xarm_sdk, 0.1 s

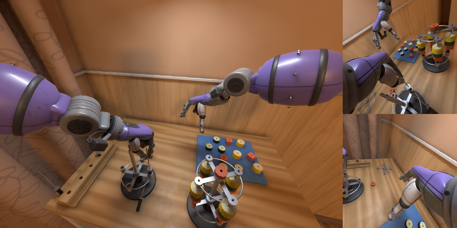R 510 -81 223, -14 22 -97, 85 53 0, 96, tips 15 -12 123, 24 104 125, 6 106 125, -10 40 66. L 376 80 188, -9 -13 -99, -64 77 -4, 0, tips 15 -40 124, 16 -54 125, 6 -45 63, -10 -43 55. Base. Camera 115 0 533, 82 0 -57, 0 -100 0
right.set_servo_cartesian([509.5, -81.2, 223.1, -179.8, -15.1, 121.6])
right.set_gripper_position(850)
right.move_thumb(14.6, -12.4, 122.9)
right.move_index(23.6, 104.2, 124.8)
right.move_middle(6.3, 106.5, 125.3)
right.move_ring(-9.9, 40.4, 65.9)
left.set_servo_cartesian([376.4, 80.0, 188.4, -177.6, -8.7, -140.4])
left.set_gripper_position(0)
left.move_thumb(15.3, -40.2, 124.0)
left.move_index(16.3, -53.8, 125.2)
left.move_middle(6.4, -44.8, 63.2)
left.move_ring(-9.9, -42.8, 55.5)
base.move(0.0, 0.0, 0.0)

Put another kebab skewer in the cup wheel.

right.move_thumb(14.7, -12.5, 123.1)
right.move_index(22.9, 106.0, 124.3)
right.move_middle(6.3, 106.6, 125.3)
right.move_ring(-9.9, 40.4, 65.7)
left.set_servo_cartesian([376.4, 80.0, 184.4, -177.6, -8.7, -140.4])
left.move_thumb(17.5, -52.2, 119.9)
left.move_index(18.3, -42.3, 120.6)
left.move_middle(6.3, -44.8, 63.1)
left.move_ring(-9.9, -42.9, 55.4)
base.move(0.0, 0.1, 0.0)
